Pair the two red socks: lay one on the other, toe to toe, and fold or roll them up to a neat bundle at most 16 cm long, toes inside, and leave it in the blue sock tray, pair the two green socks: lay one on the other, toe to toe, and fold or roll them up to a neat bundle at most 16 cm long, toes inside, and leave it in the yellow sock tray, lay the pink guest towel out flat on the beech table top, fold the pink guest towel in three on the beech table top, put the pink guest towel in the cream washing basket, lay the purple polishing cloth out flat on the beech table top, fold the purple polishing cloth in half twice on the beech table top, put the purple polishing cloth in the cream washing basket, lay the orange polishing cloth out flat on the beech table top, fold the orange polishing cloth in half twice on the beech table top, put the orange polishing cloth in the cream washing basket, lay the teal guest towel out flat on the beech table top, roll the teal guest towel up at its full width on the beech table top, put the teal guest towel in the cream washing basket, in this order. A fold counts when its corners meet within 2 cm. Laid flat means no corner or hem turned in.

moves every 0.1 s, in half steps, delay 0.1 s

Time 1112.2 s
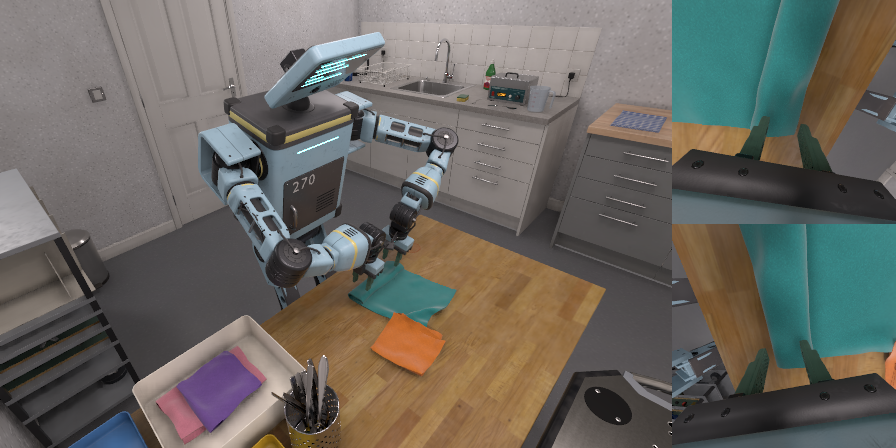C532 R514711483490599508575513436040e465640426 L543712514488599511424484564040e591619559

R484504512477500473500 L488504509477500473500
R487504511481500477500 L491504508480500479500
R494502506 L495504504488500489500
R499502502498500496500
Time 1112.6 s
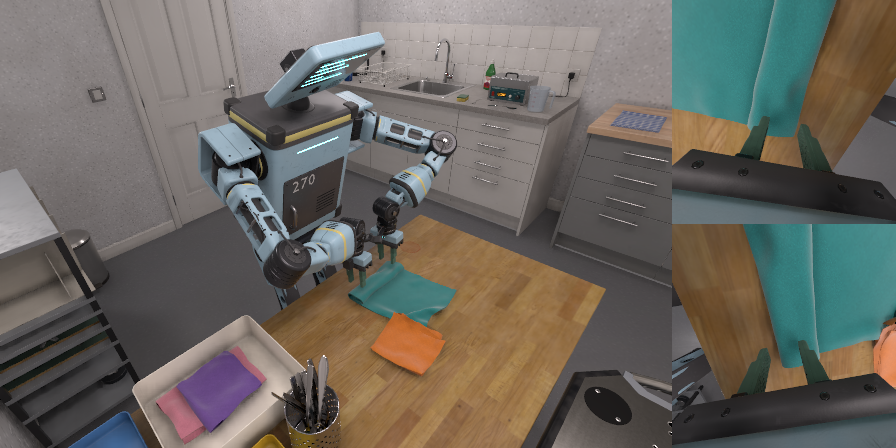C532 R511712485507600494576491435040e465640426 L541713516505600497424506564040e591622560

L501500498
R500500500
hold
hold
hold
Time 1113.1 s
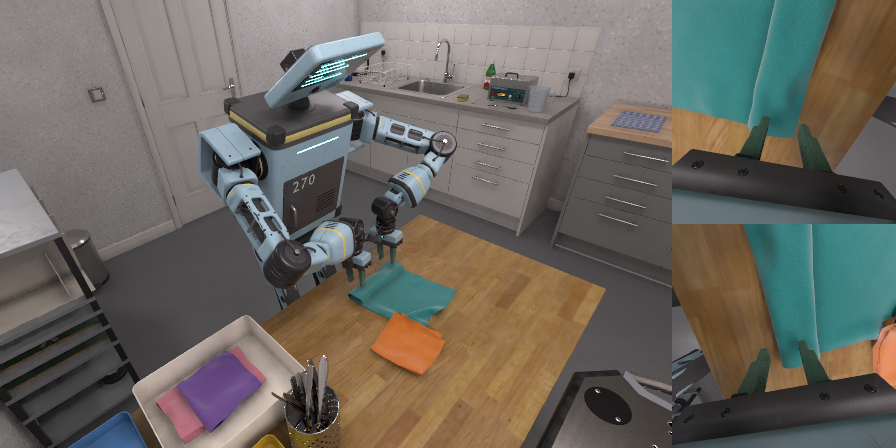C532 R510712486509599493575489435040e464641426 L541713516507600495424508564040e591622561

R500498500
hold
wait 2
R534500481507500508503 L519502472506500506503
R563502463513500514496 L536506449513500514496e499476469
